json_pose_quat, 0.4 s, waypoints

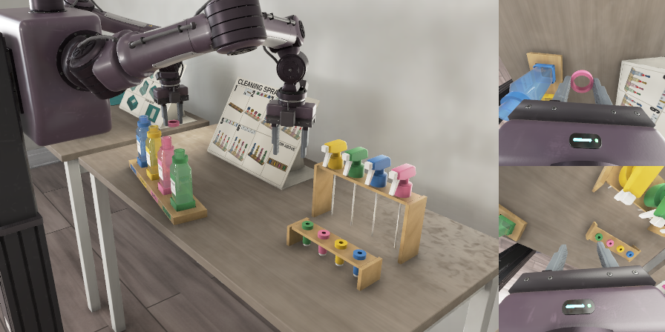R 476 -346 237, 0 0 -100, 56 -83 0, 58. L 506 281 147, 1 0 -100, 98 -18 1, 42. Base. Camera -295 -1156 679, 57 72 -40, 78 -62 0
{"right": {"position": [0.476, -0.346, 0.237], "rotation": [0.002, -0.956, -0.292, 0.000], "gripper": 0.058}, "left": {"position": [0.506, 0.281, 0.147], "rotation": [0.002, 0.769, 0.639, 0.003], "gripper": 0.042}, "base": [0.000, 0.000, 0.000]}

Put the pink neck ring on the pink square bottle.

{"right": {"position": [0.476, -0.346, 0.236]}, "left": {"position": [0.445, 0.183, 0.220], "rotation": [0.001, 0.769, 0.639, 0.000], "gripper": 0.032}}
